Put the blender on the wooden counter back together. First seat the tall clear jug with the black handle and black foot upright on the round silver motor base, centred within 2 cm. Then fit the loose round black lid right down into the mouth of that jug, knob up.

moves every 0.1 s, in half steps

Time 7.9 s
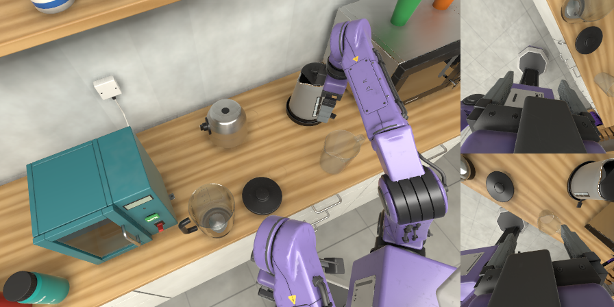C561 R558659377500600499535501594094e574623297 L514658271500600501536499593094e539621192

hold
R500502500
R494510498497496498500
R485522497492490494500e501500516
R473538493485480489500e503498527
R463554490479472488500e506498536
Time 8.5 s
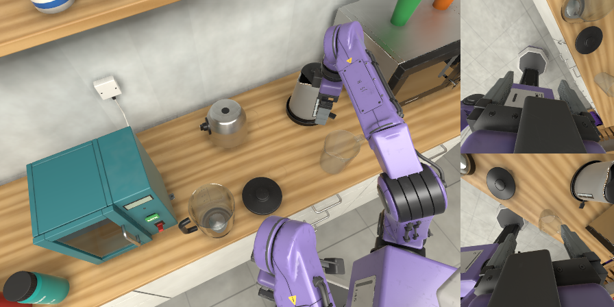C561 R556663377503600495530504595094e574623299 L514658270500600501536499593094e539621192

R452566485475464484500e506498546
R443574476472456484500e507500555
R434574465469448485500e510502561
R430570454468440489500e513504564
R425562446470436493500e515508568
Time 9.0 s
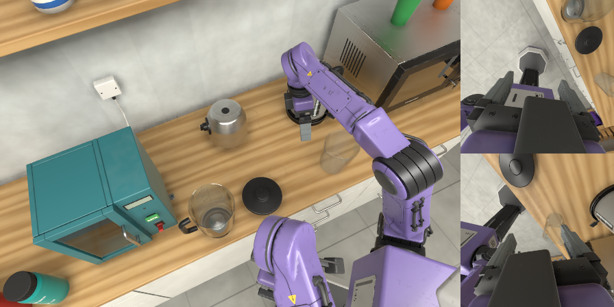C561 R543678371520595478497524597094e576623311 L514658271500600501536499593094e539621192

R426550439472434497500e518510567
R425534433475432504500e521512567
R429518431479434509500e522512565
R432502434481438516500e524514562
R440488437484442518500e522516558
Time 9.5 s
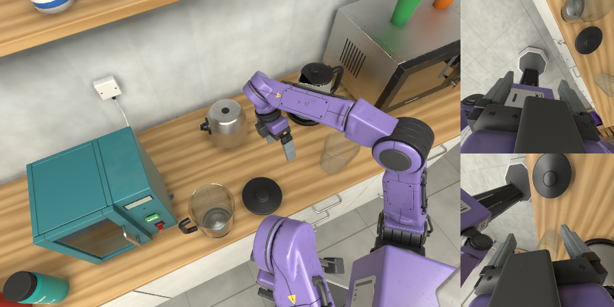C561 R527686357531591473450539577094e580626325 L514658271500600501536499593094e539621192

R448478442488448521500e522516551
R456470451489456522500e522516545
R467468461492464521500e520514537
R474472471494474518500e518512530
R482478480497482515500e512508521
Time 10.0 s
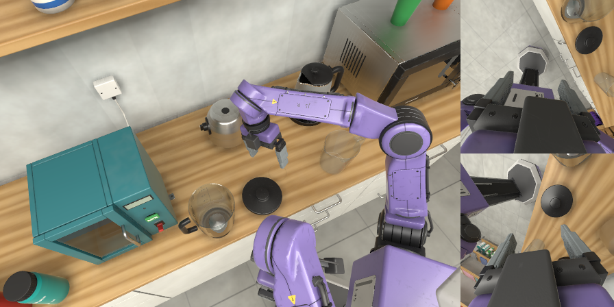C561 R517680347525594476423534553094e584629334 L514658271500600501536499593094e539621192

R489486487497490508500e508506513
hold
R500498497499498502500
hold
hold
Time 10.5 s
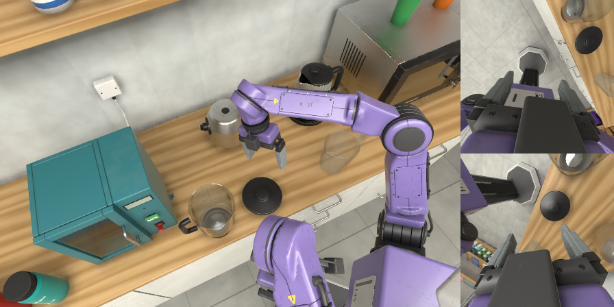C561 R516678345522595476419532549094e585630336 L514658271500600501536499593094e539621192

R495500496500498503462
R487502488501496506500
R474508474502490511500
R462512460502482518500
R448516445501476526500
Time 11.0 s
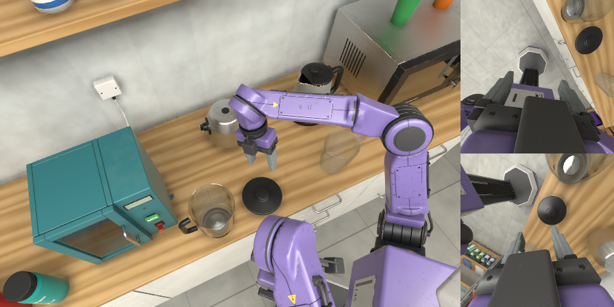C561 R513679343519596478416528546056e585630336 L514658271500600501536499593094e539621192

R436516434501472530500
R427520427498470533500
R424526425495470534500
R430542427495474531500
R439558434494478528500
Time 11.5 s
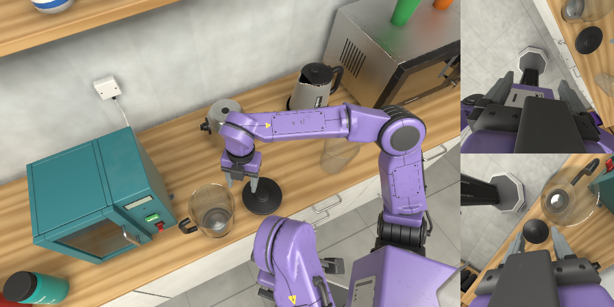C561 R497685327500598480403505524056e581632337 L514658271500600501536499593094e539621192

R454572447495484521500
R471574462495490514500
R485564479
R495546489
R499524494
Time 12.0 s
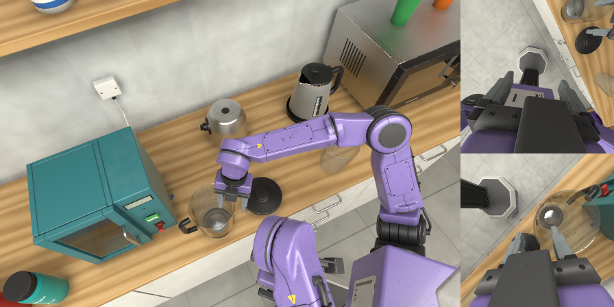C561 R490699319493597477401497517056e578635341 L514658271500600501536499593094e539621192

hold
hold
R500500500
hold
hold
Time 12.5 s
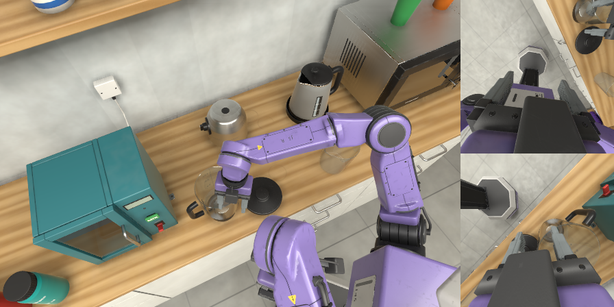C561 R490700318492597477401496517056e578636341 L514658271500600501536499593094e539621192

R502492504
R505484514500498500500e508494496
R510480534502494501500
R516484553502490501500
R518490567500488500500
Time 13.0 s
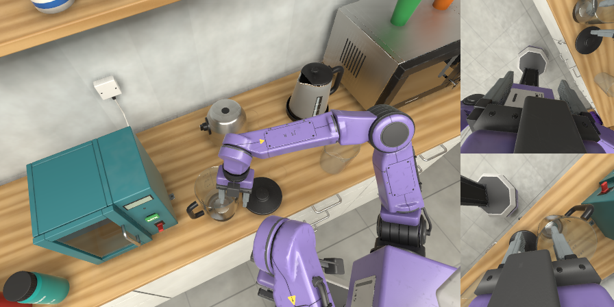C561 R492697323493597477401496514056e580635342 L514658270500600501536499593094e539621192

R518498570500488500500
R514502559500490500500
R510504541500492500500
R506502522
hold
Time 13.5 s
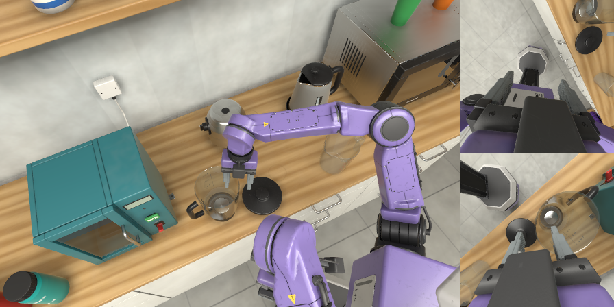C561 R495697335494597476400496507056e582638346 L514658271500600501536499593094e539621192

hold
hold
R498510499
R497522498
R497544493
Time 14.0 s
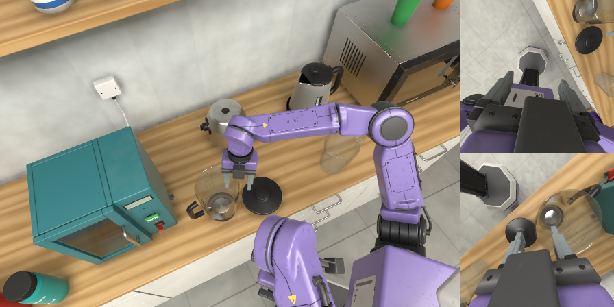C561 R495699335494597476400496506056e582638346 L514658271500600501536499593094e539621192

R497562490
R497574490
R499576492
R499560494
R498542496502500501500
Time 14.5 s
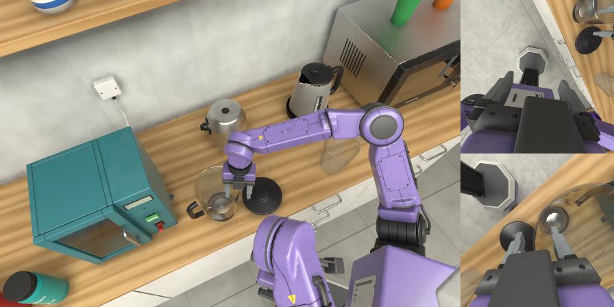C561 R494714333495597476400496506056e580642349 L514658271500600501536499593094e539621192

R500522497
hold
hold
hold
R500500500500500500460
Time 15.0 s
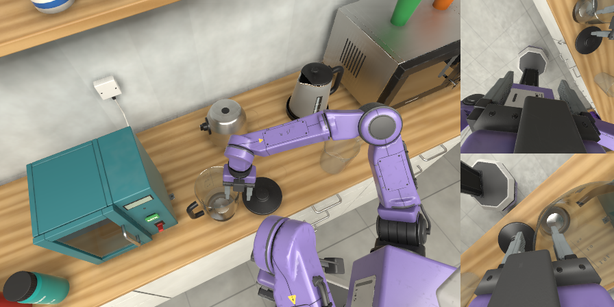C561 R494717333494597477400496506054e579642349 L514658271500600501536499593094e539621192

R500500500500500500460
R500500500500500500461
hold
R498498499500500500500
hold
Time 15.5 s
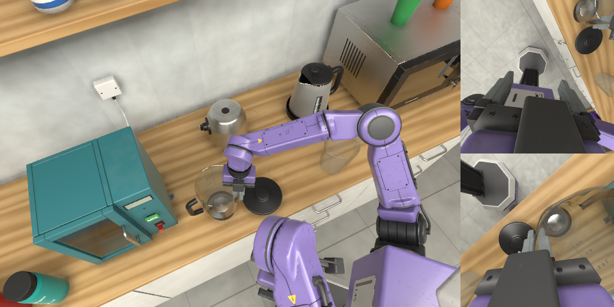C561 R494717333496597477400497506010e579642349 L514658271500600501536499593094e539621192

hold
hold
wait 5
R500494500 L501496498
R500486500e506484499 L501488498e500488500
R500472500e506470499 L501474498e500474500
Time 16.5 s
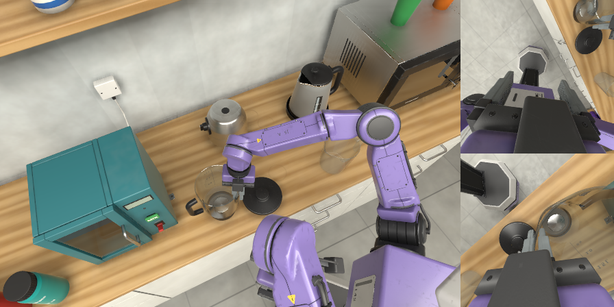C561 R494716333497597477400498506010e578642349 L513657271500600501536499593094e539620192

R500454500e506456499 L501460498e500458500
R501440498e509448501 L502446497e502452501
R501426498501500506500e510444500 L504438498e502450504
R500430500e510446500 L503440500e500450503
R500438500500500507500e509448501 L501446498e499450502
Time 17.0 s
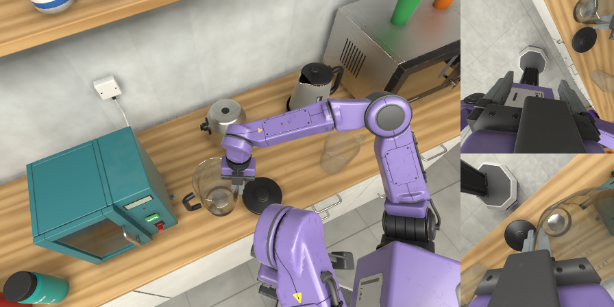C561 R494703333496597477400497506010e579631348 L514645271500600501536499593094e539611193

R500446500e505450504 L501450498e500450500
R500444500e503450502 L501450498e500450500
R500442500e503450502 L501448498e500450500
R501442498e503450502 L502448497e500450500
R501446498501500506500e503452502 L504452498e500450500
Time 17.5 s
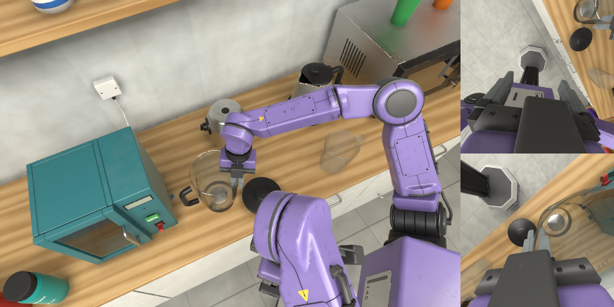C561 R494693333495597477400497506010e579620348 L513635271500600501536499593094e539599193

R501448498e502452504 L503454500e500450500
R500446500e500452503 L501452498e500450500
R500446500e500452503 L501450498e500450500
R500446500e502452501 L501450498e500450500
R501446498e502452501 L502450497e500450500
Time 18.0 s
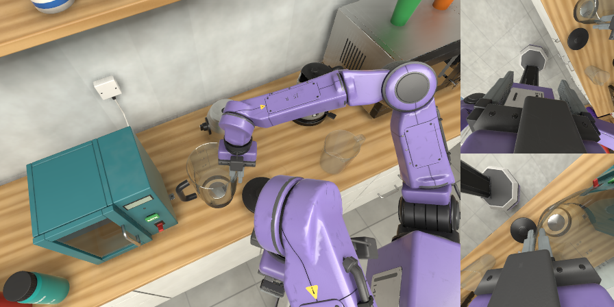C561 R494682333495597477400496506010e579609348 L513623271500600501536499593094e539588193

R501450498e500452503 L502456497e498450499
R500460500e499458504 L502466497e498454496
R500474500e498476506 L501480498e498470496
hold
hold
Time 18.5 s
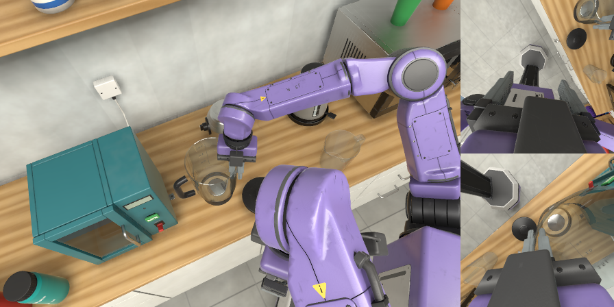C561 R494676333495597477400496506010e579601348 L513618271500600501536499593094e539580192

hold
hold
L504498498
hold
R500494503499502504500
R500494510499506504500
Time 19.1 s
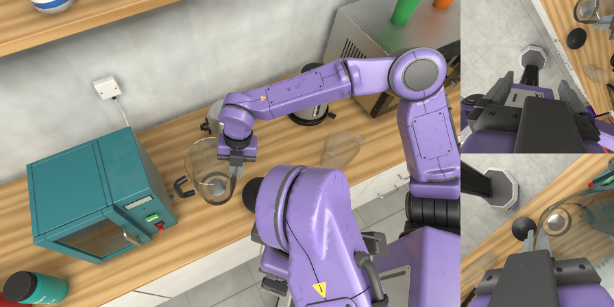C561 R494676333495597477400496507010e579601349 L513617271500600501536499593094e539580192

R500490524500512503500
R501486540500518503500
R498482558500528503500
R496480571502536504500
R495478583502540504500
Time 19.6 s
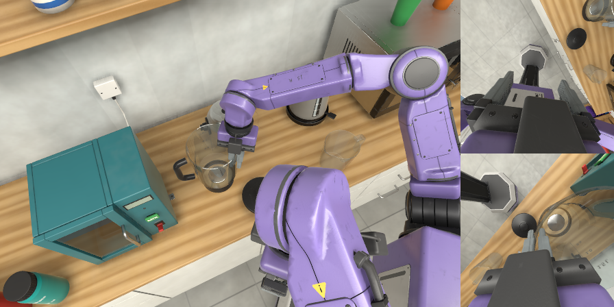C561 R494674343492597478403497523010e581602350 L513617271500600501536499593094e539580192

R494478587500542503500
R495482593500544503500
R492486596500546503500
R491488597503546502500
R488488598502546501500
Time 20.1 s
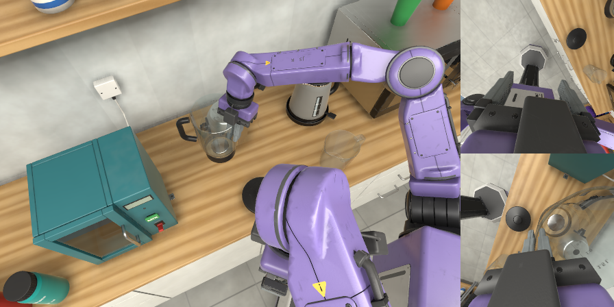C561 R493672364486597482416498555010e581604352 L513617271500600501536499593094e539580192

R487492597503546502500
R484496594502546504500
R482500593502546504500
R482500593502546504500
R480500592503544502500
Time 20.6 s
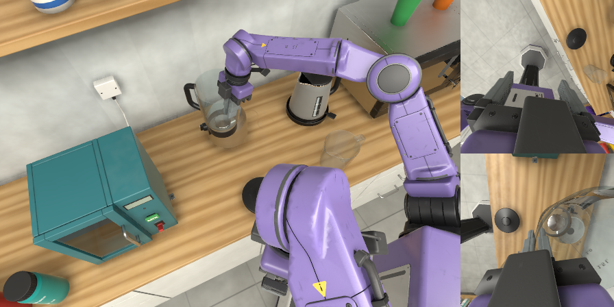C561 R490672383482597487438499579010e575609353 L513617271500600501536499593094e539580192

R483500589503542502500
R484500577503538502500
R488500565505532504500
R492498546505522504500
R495494531505514504500
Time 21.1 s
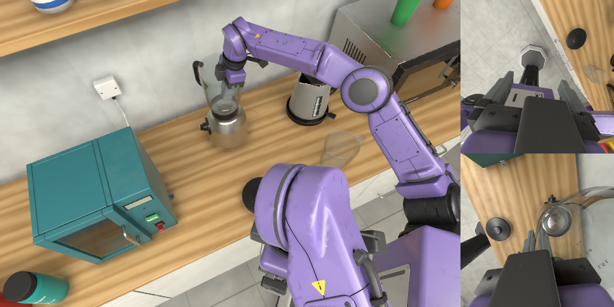C561 R486674402478597493466499594010e566618354 L513618271500600501536499593094e539580192

R497492515
hold
hold
R498492499504500501500
R500492500
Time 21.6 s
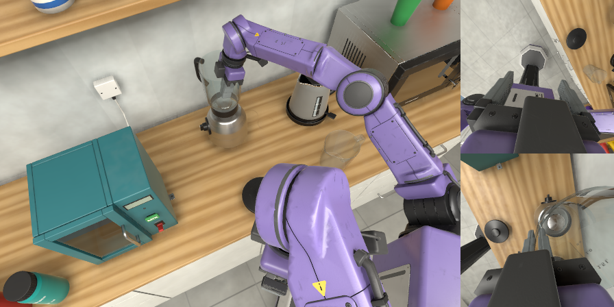C561 R486674404478597494468499595010e564620354 L513617271500600501536499593094e539580192

R500492500506500499500
hold
hold
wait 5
R500494500
R500498500504500501500
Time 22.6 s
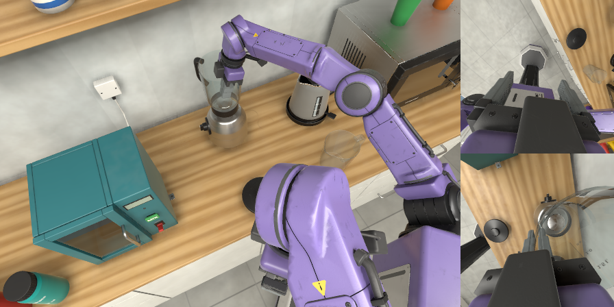C561 R486674404479598495468498595010e564620354 L513617271500600501536499593094e539580192

R500506500
R500512500
R500516500
R500516500
R498512499
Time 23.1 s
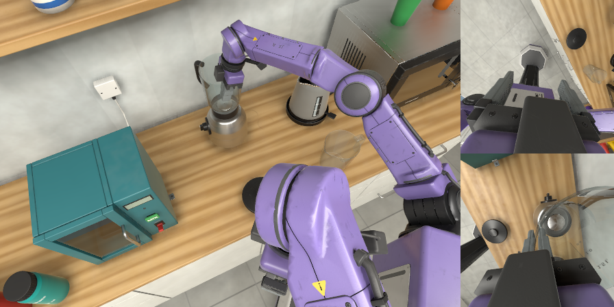C561 R486678404479598495468498595010e564621354 L513617271500600501536499593094e539580192

R498506499
hold
hold
R500496500503500500500
hold
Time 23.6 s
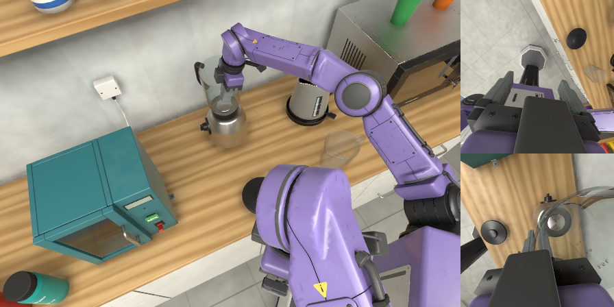C561 R485679404479598495468498595010e564621355 L514617271500600501536499593094e539580192

hold
R501494498
hold
R501494498503500502500
hold
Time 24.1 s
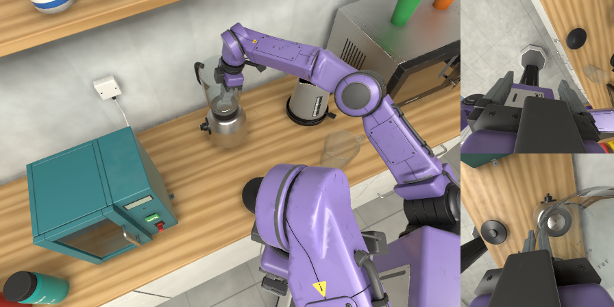C561 R485679404479598495468498595010e564621355 L513617271500600501536499593094e539580192

R501494498
hold
hold
hold
R501492498504500501540
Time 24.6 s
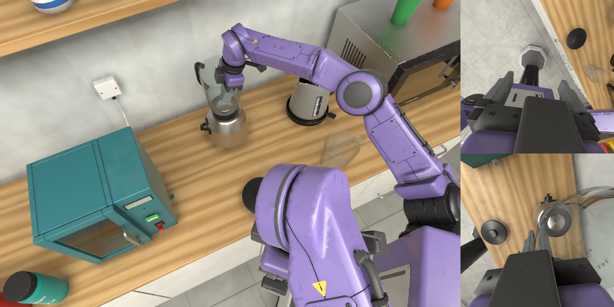C561 R486679403478598495468497595011e565620355 L513617271500600501536499593094e539580192

R500498500501500498540
R500502500500500497540
R499508502497500498520
R498506503498500499500
hold
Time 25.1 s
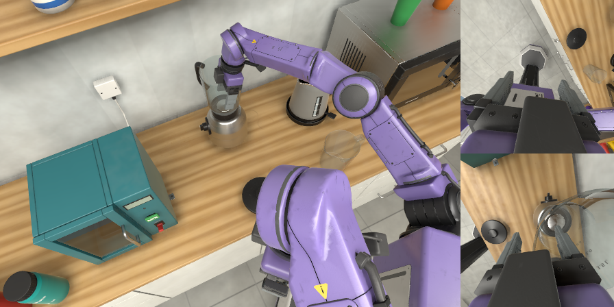C561 R485679404479598495468498595070e563622354 L514617271500600501536499593094e539580192

hold
R503492500500500503500
R503482500499500504500
R504464501498500513500
R509444501496498519500
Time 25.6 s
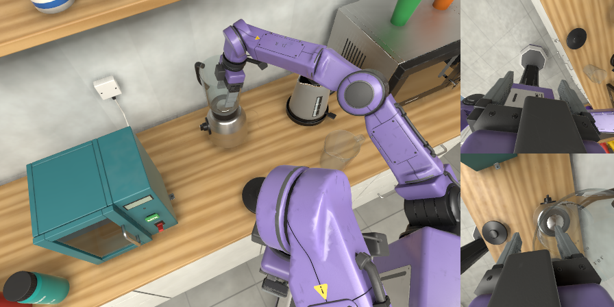C561 R486676404475597494469497595070e565620355 L514617271500600501536499593094e539580192

R516422505492498529500
R525402506485498534500
R535410486483492534500
R544432453483482530500
R551466416485470524500
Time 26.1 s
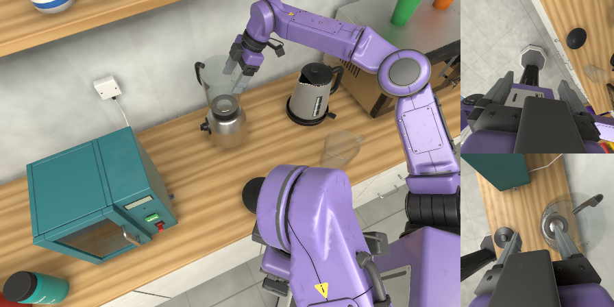C561 R492659402455588484465498594070e584614360 L514617271500600501536499593094e539580192

R553488390486464519500
R552514377487458515500e602516519
R548536376488456513500e583528518
R544562388489456509500e562542520
R538582404490456507500
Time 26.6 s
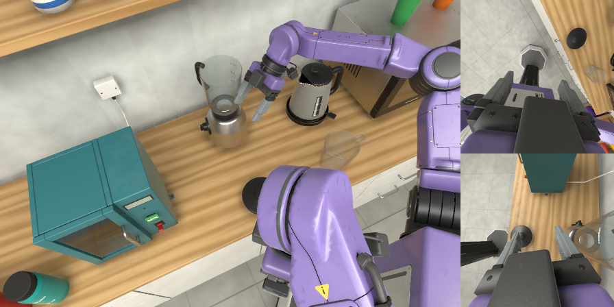C561 R503664375453579461436500577070e606618364 L514617270500600501536499593094e539580192

R534598416491456506500
R529608422491456506500
R527614428491456506500
R525616432491456506500
R525616434489456505500
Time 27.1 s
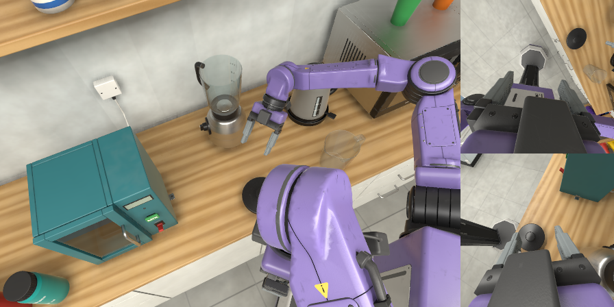C561 R509689359466574442414501551070e608629369 L514617271500600501536499593094e539580192

R527616436490458503500
R526616440490460503500
R524616443492464504500
R520616452493470503500
R517616463494478501500
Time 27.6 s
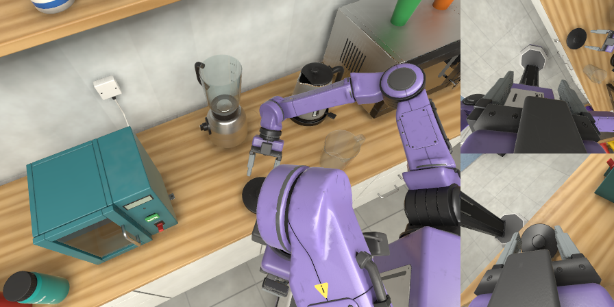C561 R513712347481569430404501527070e597635370 L514617271500600501536499593094e539580192

R512612477497484500500
R509602487499492502500
R504582495499496502500
R501558498
R500534500
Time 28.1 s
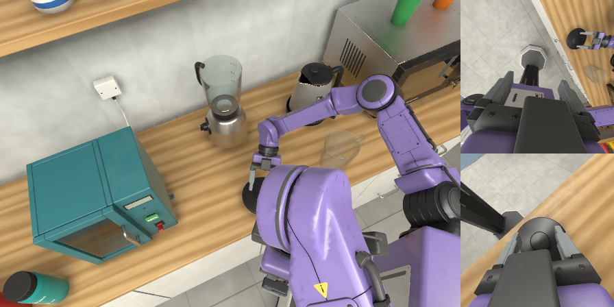C561 R515733344487567427402501519070e587642370 L514617271500600501536499593094e539580192

R500514500
hold
hold
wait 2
R500502500
hold
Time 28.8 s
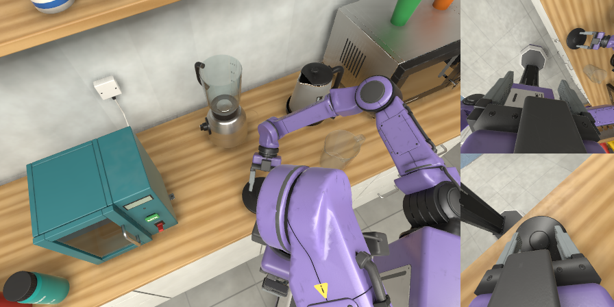C561 R515735344486568428402501519070e586643370 L514617271500600501536499593094e539580192

R500502500
hold
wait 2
R500506500
R499512502
R500524503e494522501
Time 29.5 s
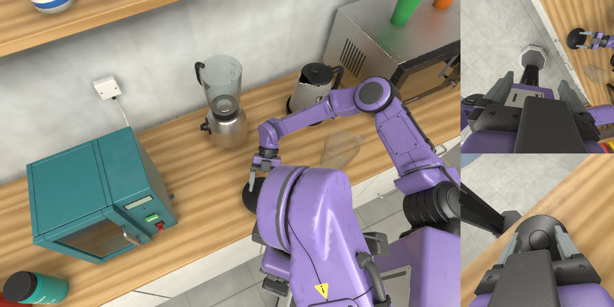C561 R515736344486568428402501519070e585644370 L514617271500600501536499593094e539580192

R502532501
R503530500
R500522500
R500512500
hold
